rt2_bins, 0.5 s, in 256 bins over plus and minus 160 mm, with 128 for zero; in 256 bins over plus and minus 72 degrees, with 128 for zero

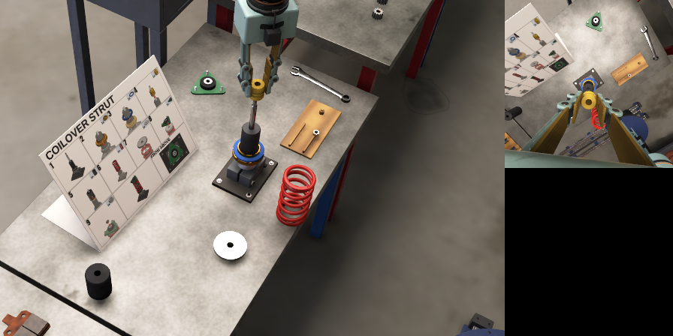R 921 21 342, -1 0 -100, -68 -73 0, 36. Camera 431 1146 1520, 25 -59 -77, -87 -48 9

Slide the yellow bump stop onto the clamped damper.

0 129 129 68 128 128 128 222
